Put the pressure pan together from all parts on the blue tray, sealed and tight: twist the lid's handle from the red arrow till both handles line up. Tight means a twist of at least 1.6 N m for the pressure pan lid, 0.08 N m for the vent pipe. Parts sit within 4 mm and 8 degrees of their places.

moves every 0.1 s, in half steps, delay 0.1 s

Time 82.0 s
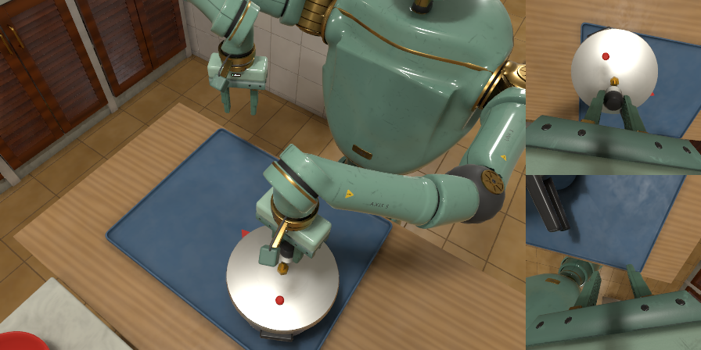C554 R489648399500600500401500512046e460605465 L512656320499600500422499563031e581623328

L500498500
hold
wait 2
L499504499
L496510496
L495520494501500499500
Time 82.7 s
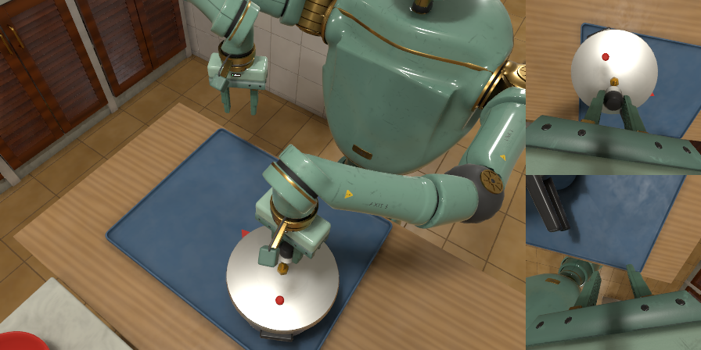C554 R489648399500600500401500512046e460605465 L511657319499600500422499562031e580623329

L496526496
L497528497
L500526500
L501522501e500524500
L501516499
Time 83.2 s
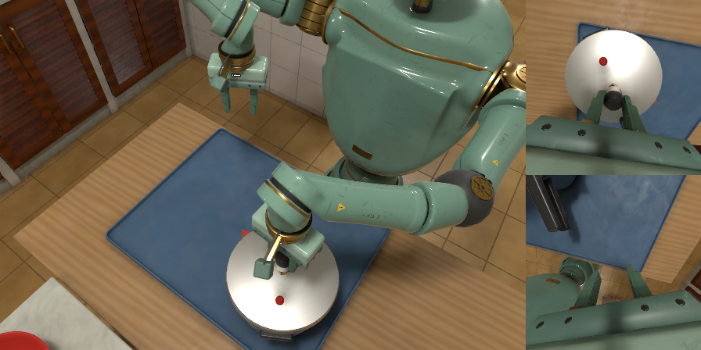C554 R489648399500600500401500512046e461605465 L510664318500600501422500563031e579629329

hold
L501502501
hold
hold
L501500501500500500525
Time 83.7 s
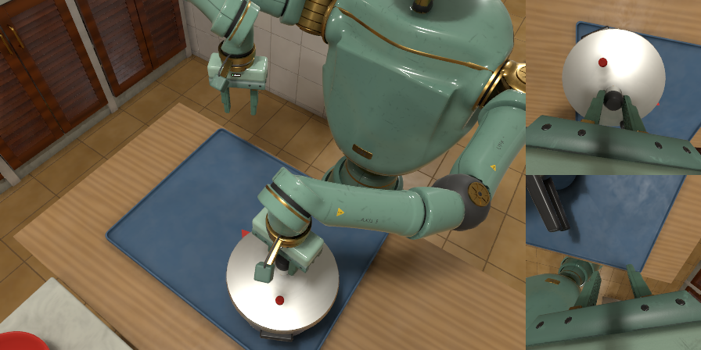C554 R489648399500600500401500512046e461605465 L510666318500600501422500563031e579630329

hold
hold
hold
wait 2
L500488500
L501474501
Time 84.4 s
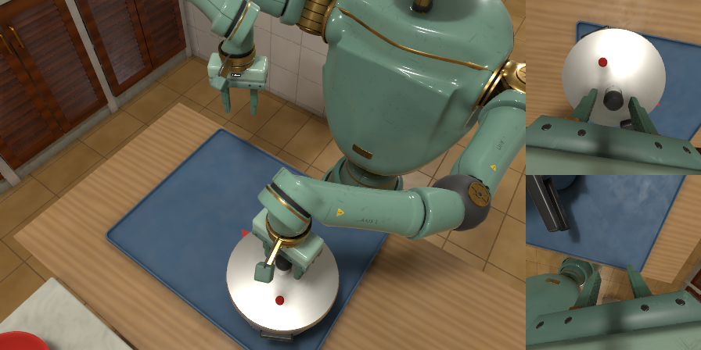C554 R489648399500600500401500512046e461605465 L510665318500600501422500563056e579630329

L511454506
L525436513
L543426524
L558424534
L567430539e567434473
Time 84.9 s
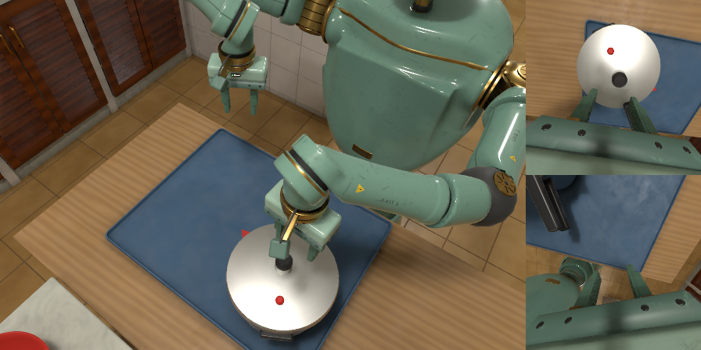C554 R489648399500600500401500512046e461605465 L518648323499600500422499563056e587618325

L567438539e565432480
L551458530
L530474519
L512488511
hold
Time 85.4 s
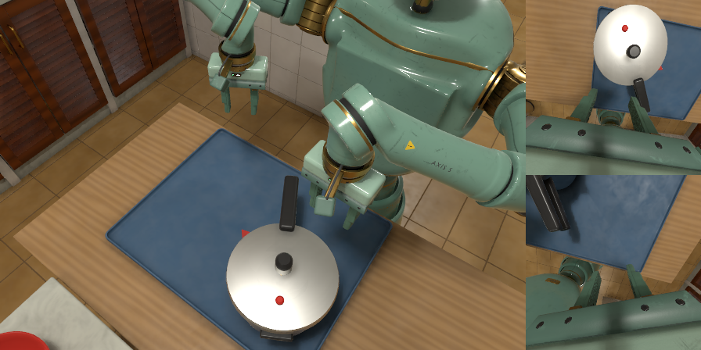C554 R489648399500600500401500512046e460605465 L529638329499600500422500563056e598608321

L501498504
hold
hold
hold
hold
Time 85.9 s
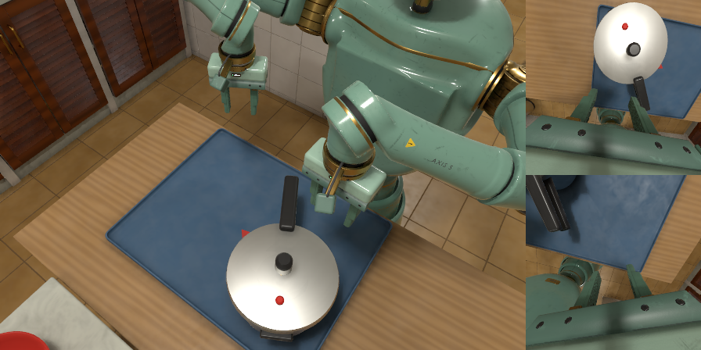C554 R489648399500600500401500512046e461605465 L529638330500600501422500563056e598607322

hold
hold
hold
hold
hold
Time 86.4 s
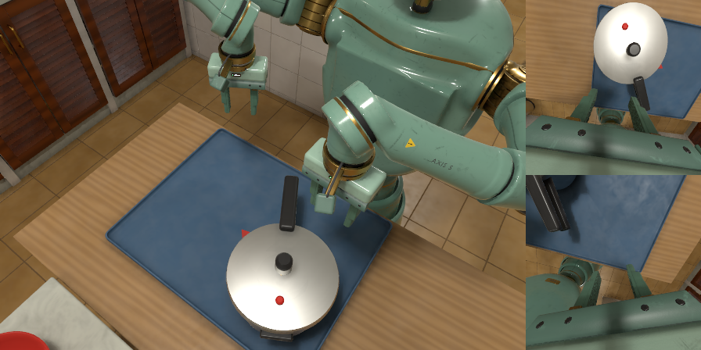C554 R489648399500600500401500512046e461605465 L529638330500600501422500563056e598607322

done
